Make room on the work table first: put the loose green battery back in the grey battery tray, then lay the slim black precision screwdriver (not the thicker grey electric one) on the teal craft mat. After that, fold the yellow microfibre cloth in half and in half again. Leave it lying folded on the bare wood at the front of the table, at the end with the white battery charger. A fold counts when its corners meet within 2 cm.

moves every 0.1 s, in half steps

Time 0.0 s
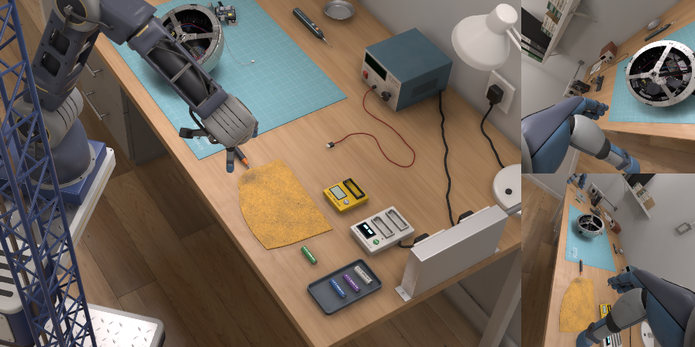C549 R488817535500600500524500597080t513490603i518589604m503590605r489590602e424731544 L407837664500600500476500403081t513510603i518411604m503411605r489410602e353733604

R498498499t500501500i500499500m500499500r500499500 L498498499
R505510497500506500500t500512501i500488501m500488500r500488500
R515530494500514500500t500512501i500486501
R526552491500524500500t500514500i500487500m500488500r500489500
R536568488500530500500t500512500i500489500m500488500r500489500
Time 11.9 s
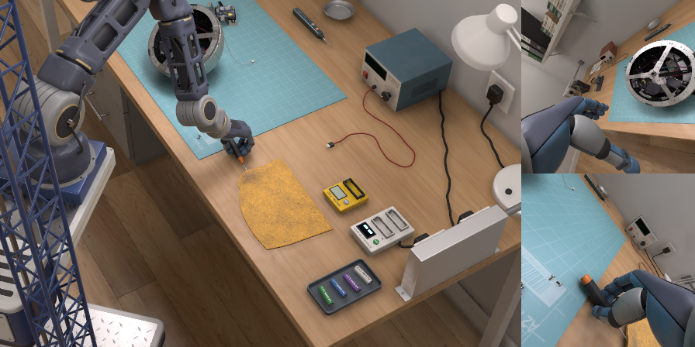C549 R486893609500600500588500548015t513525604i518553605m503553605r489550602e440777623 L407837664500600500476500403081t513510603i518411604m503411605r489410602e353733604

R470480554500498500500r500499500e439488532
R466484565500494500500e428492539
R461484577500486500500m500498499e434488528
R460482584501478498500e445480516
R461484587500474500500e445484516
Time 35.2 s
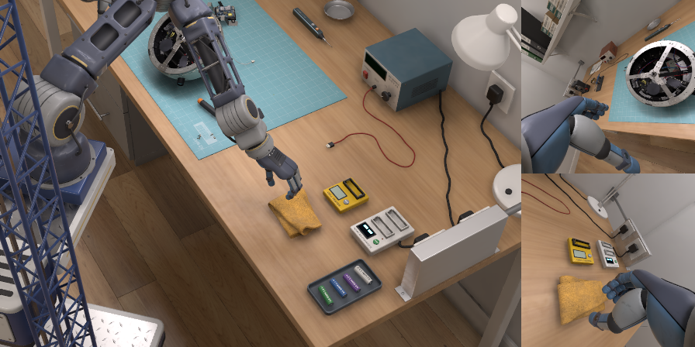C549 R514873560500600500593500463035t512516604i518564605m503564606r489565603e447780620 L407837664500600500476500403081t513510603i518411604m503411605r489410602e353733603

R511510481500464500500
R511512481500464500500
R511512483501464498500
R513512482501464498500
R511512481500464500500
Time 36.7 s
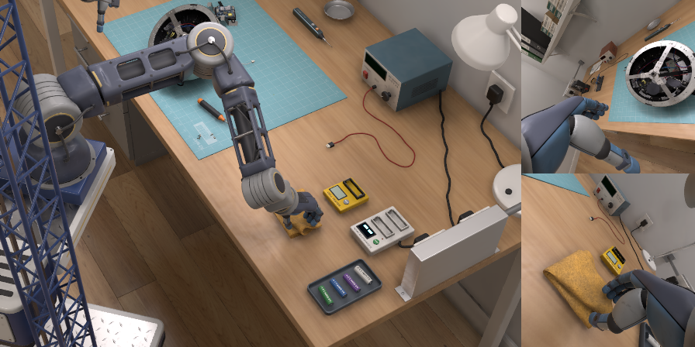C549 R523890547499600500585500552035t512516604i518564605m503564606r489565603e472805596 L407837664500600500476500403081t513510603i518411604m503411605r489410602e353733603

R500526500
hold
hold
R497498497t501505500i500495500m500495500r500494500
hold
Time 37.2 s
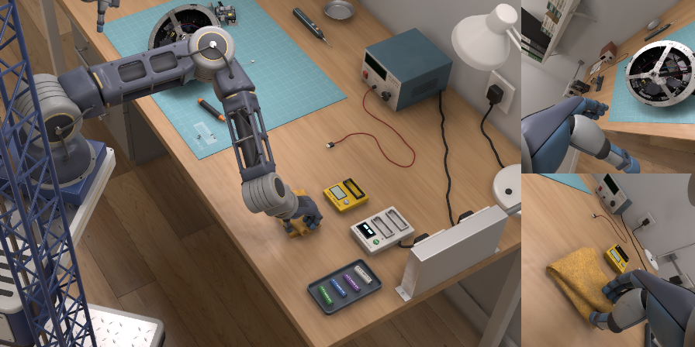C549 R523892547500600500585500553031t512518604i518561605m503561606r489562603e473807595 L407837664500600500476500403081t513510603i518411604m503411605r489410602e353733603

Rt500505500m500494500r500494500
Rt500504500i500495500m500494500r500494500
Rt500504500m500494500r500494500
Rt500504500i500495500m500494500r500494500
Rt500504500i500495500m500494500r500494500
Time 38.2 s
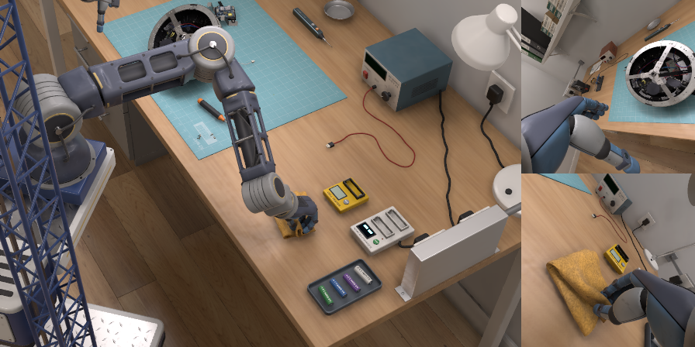C549 R523892547500600500585500552003t513530605i518547606m503544606r489543602e473807595 L407837664500600500476500403081t513510603i518411604m503411605r489410602e353733603

Rt500505500i500494500m500495500r500495500
Rt500506499i500494499m500494499r500496500
Rt500508499i500492498
Rt501510497m501496498
Rt502524490i498486494m501492495
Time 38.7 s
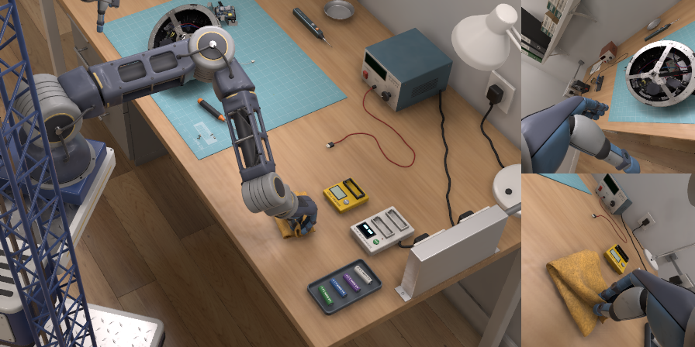C549 R523892547500600500585500553000t513530606i519543606m503542606r489538602e473807595 L407837664500600500476500403081t513510603i518411604m503411605r489410602e353733604

Rt504536481i497479490m501488493
R498498499t505538478i497478488m501487492
R498488499t505537479m502487493
R498476499t505537479e497490503
R500470500m501487493e496486505
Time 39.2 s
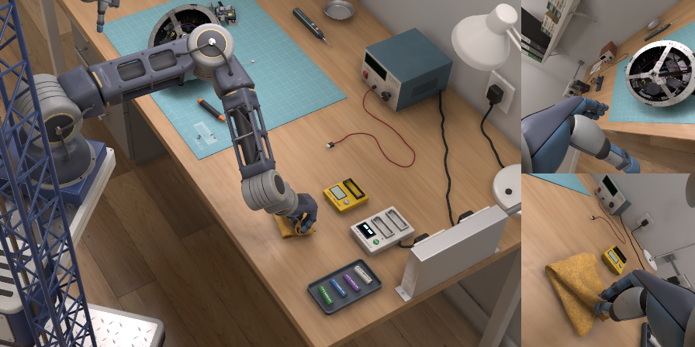C549 R523889547500600500585500553000t513532605i518543606m502541606r489538602e472806595 L407837664500600500476500403081t513510603i518411604m503411605r489410602e353733603

R500472500e496486505
Re499494502
R498494499
hold
hold
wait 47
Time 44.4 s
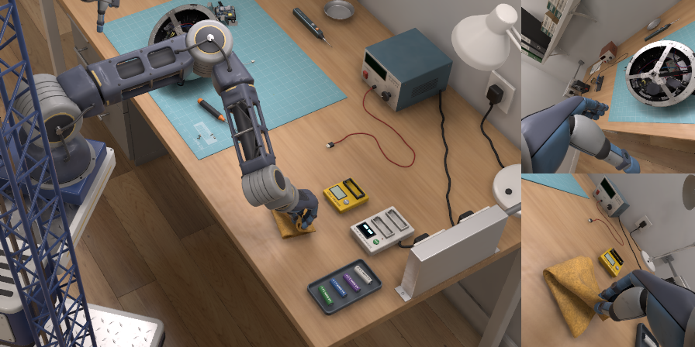C549 R523886547500600500585500553000t513532605i518543606m503541606r489538602e472804596 L407837664500600500476500403081t513510603i518411604m503411605r489410602e353733603

R499514504
R498528509
R498522506
R499506502
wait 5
R498496499
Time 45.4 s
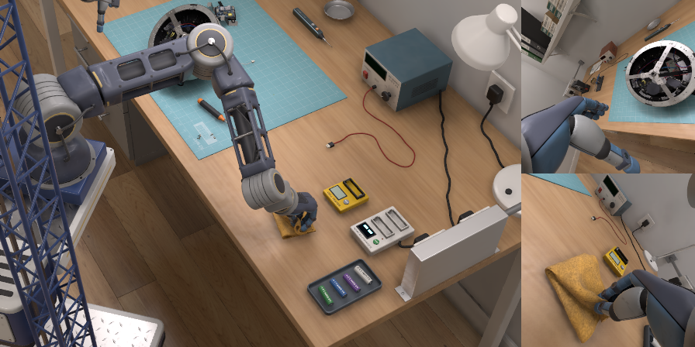C549 R523890548500600500585500553000t513532605i518543606m503541606r489538602e472807597 L407837664500600500476500403081t513510603i518411604m503411605r489410602e353733603

hold
hold
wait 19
R497498497t504533482i497481490m501490494r500501500
R495498496t502517492i499494497m501501498r499509501
R493496496t500495499i499511501m499512499r500516501
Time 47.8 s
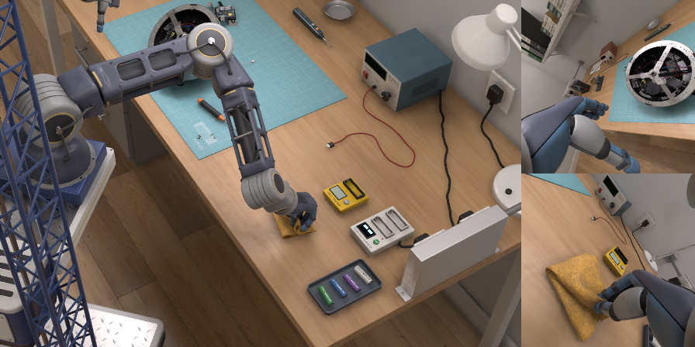C549 R523890548500600500585500553000t513532605i519544606m505543606r489541602e472806596 L407837664500600500476500403081t513510603i518411604m503411605r489410602e353733603

R491496495t499485500i499513500m499515500r500518500
R491496495t499483500i499517499m499513499r501511499
R492498494t500488500i500511499m500511499r501508499
R494498495t500496500m500506500r500505500
R493494496i500501500r500504500
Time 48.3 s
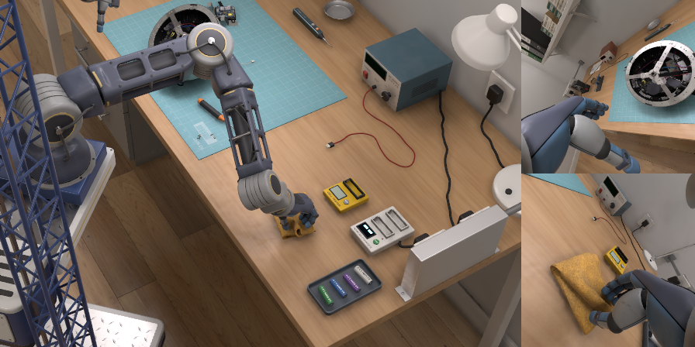C549 R521890547500600500585500552031t513517604i518562605m504561605r489560602e472806596 L407837664500600500476500403081t513510603i518411604m503411605r489410602e353733603

R494474498
R494450498t500496500i500504500m500504500r500505500
R485428496e487454512
R471418494e483448514
R447428495e481450513
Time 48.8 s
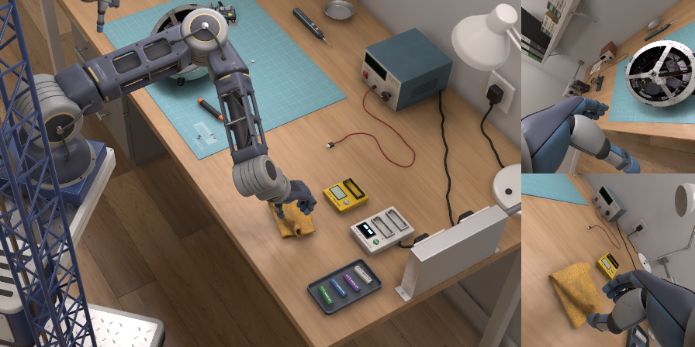C549 R517876547500600500585500552039t513514604i518565605m504565605r489565602e469797598 L407837664500600500476500403081t513510603i518411604m503411605r489410602e353733603

R428444492e481456513
R434460491e484468513
R451474496
R474486497
R491494498
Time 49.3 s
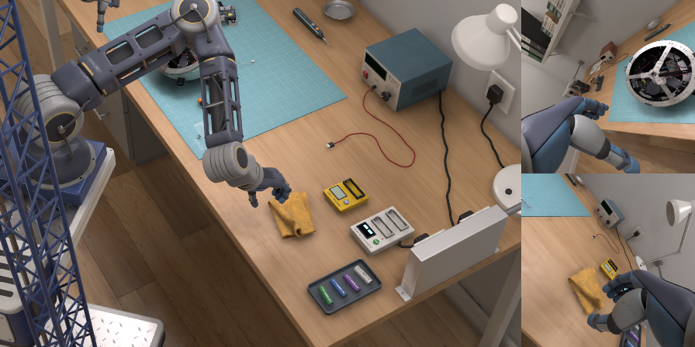C549 R504867545500600500585500552039t513513604i518566605m504565605r489566602e466789601 L407837664500600500476500403081t513510603i518411604m503411605r489410602e353733603

R497498497
hold
R501502498
R517518499503506500500
R535536498506512502500
R552554500507516504500
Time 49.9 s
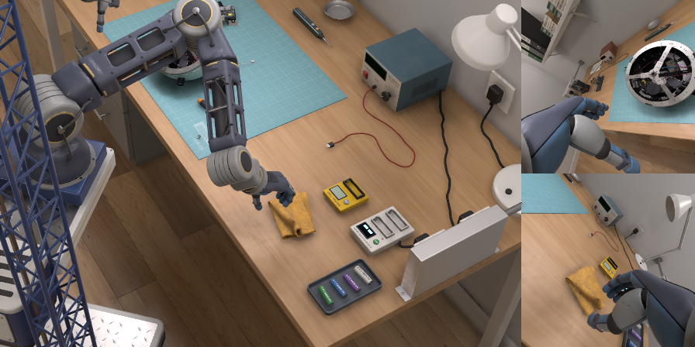C549 R507871545499600502587500549039t513513604i518566605m504565605r489566602e467791600 L407837664500600500476500403081t513510603i518411604m503411605r489410602e353733603

R557564501509518505500
R537560500506514502500e517546486
R511548496e511540493
R492532494
R483520489
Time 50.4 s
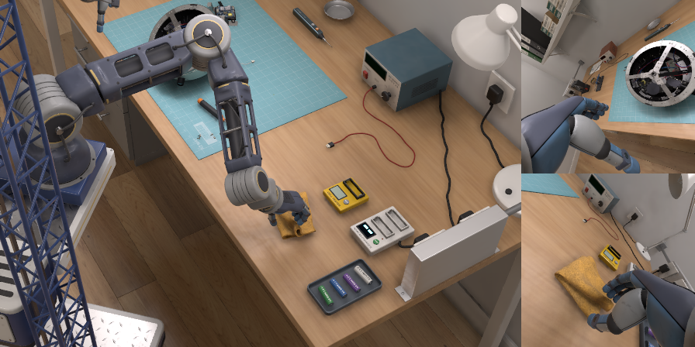C549 R515885545497600506591500541039t513513604i518566605m504565605r489566602e471801596 L407837664500600500476500403081t513510603i518411604m503411605r489410602e352733603

R481516489
R481516492
R485516493
R490514494
R493510496
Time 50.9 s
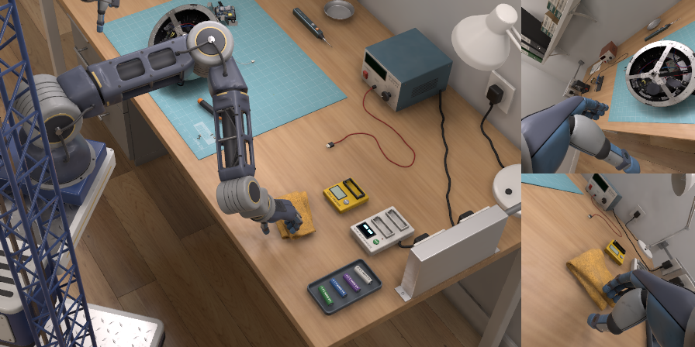C549 R511890543497600506591500541039t513513604i518566605m504565605r489566602e472804595 L407837664500600500476500403081t513510603i518411604m503411605r489410602e352733603

R494500498
R497480497
R497460497
R493446499
R489438501e487460512
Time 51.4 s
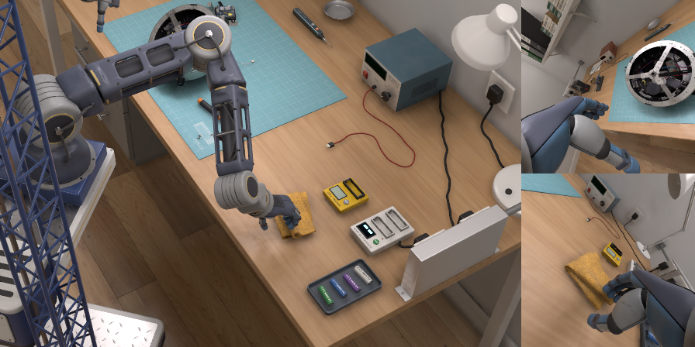C549 R510883543498600506591500540039t513513604i518566605m504565605r489566602e471799596 L407837664500600500476500403081t513510603i518411604m503411605r489410602e352733603

R476434503502500501500e483458517
R466436506
R466446506
R473460504
R486478501
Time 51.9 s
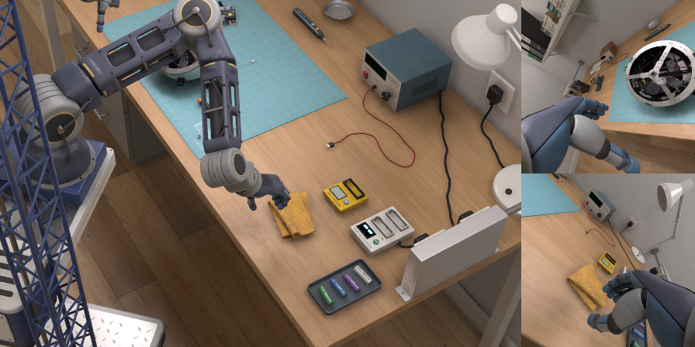C549 R503868544497600506591500540039t513513604i518566605m504565605r489566602e467788599 L407837664500600500476500403081t513510603i518411604m503411605r489410602e353733603

hold
hold
hold
hold
R512510486
R526522475
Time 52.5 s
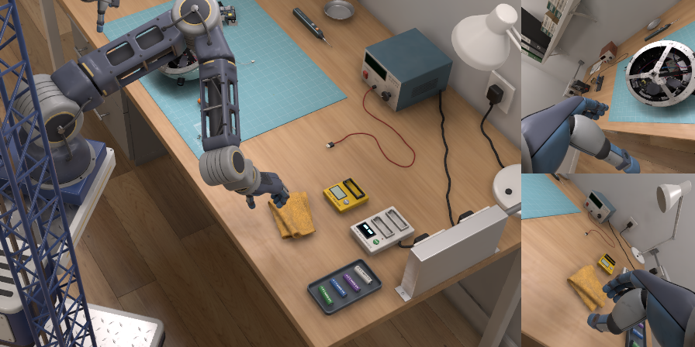C549 R504869544497600506591500541039t513513604i518566605m504565605r489566602e467789598 L407837664500600500476500403081t513510603i518411604m503411605r489410602e353733603

R541532464
R550540456e533546455
R552548454
R545552462
R529554475
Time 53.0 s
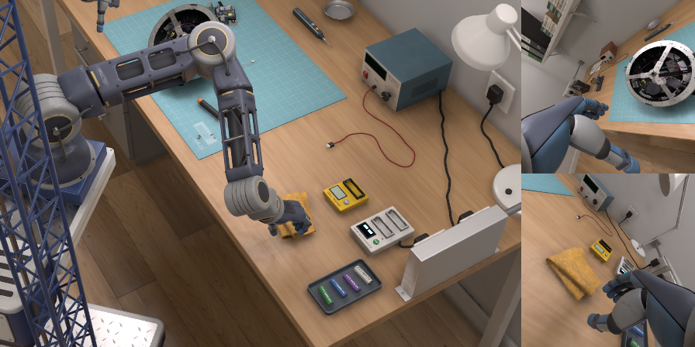C549 R516880534497600507591500541039t513513604i518566605m504565605r489566602e475800587 L407837664500600500476500403081t513510603i518411604m503411605r489410602e353733603

R513552488
R499542502
R491526511
R488512514
R489502509
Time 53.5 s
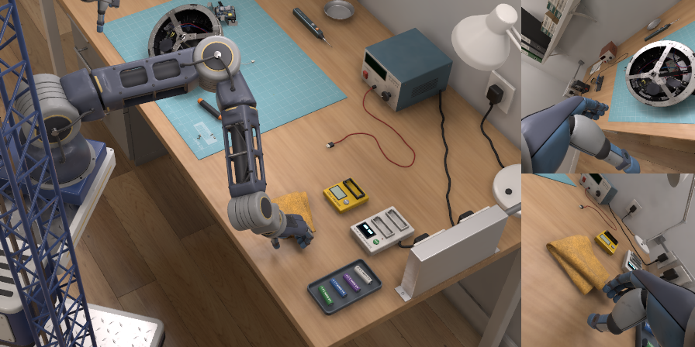C549 R517890534497600507591500540039t513513604i518566605m504565605r489566602e476806586 L407837664500600500476500403081t513510603i518411604m503411605r489410602e353733603

R489498509
R489498507e496504515
hold
R497498500
hold
hold
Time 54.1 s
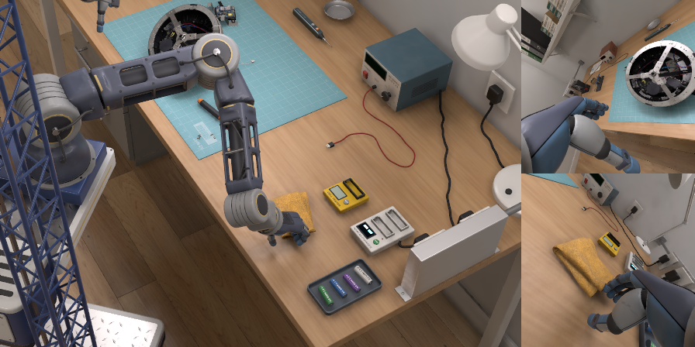C549 R515890536497600506591500540039t513513604i518566605m504565605r489566602e476806588 L407837664500600500476500403081t513510603i518411604m503411605r489410602e353733604

R503498490
R505494481
R505482478
R503468481
R495450488
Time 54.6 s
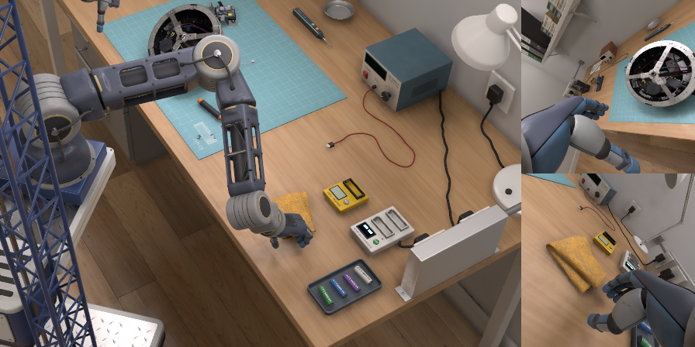C549 R516887532497600507591500541039t513513604i518566605m504565605r489566602e476804585 L407837664500600500476500403081t513510603i518411604m503411605r489410602e353733604

R485434493
R473426498e486450517
R462428499e485456518
R462442499
R470460498
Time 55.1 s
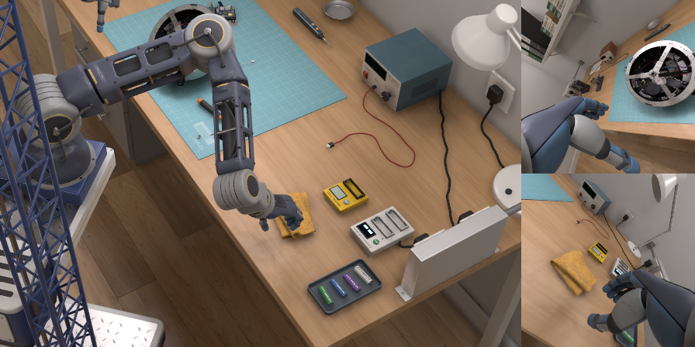C549 R509869531497600506591500540039t513513604i518566605m504565605r489566602e473792588 L407837664500600500476500403081t513510603i518411604m503411605r489410602e353733603

R483478499
hold
hold
hold
hold
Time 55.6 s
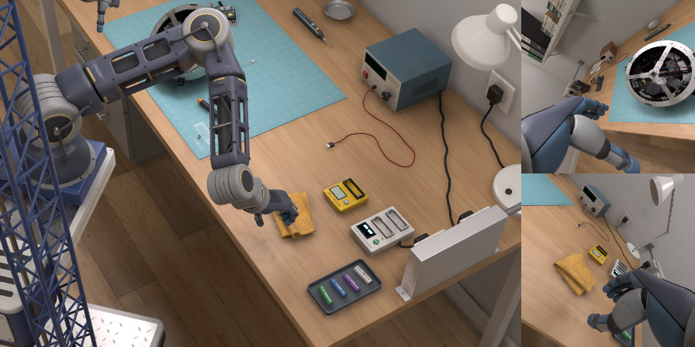C549 R507867531497600506591500541039t513513604i518566605m504565605r489566602e472790588 L407837664500600500476500403081t513510603i518411604m503411605r489410602e353733603

hold
hold
hold
hold
hold
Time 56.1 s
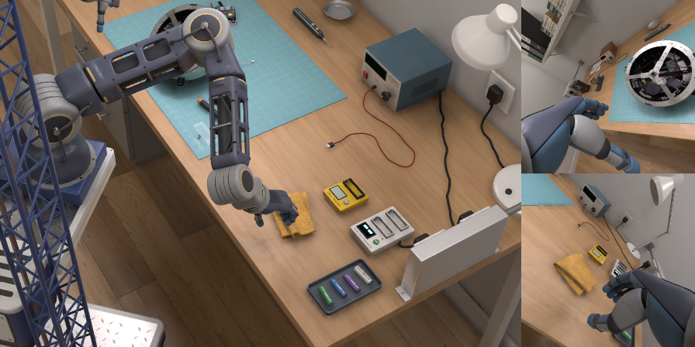C549 R507867531497600507591500541039t513513604i518566605m504565605r489566602e473790588 L407837664500600500476500403081t513510603i518411604m503411605r489410602e353733603

done
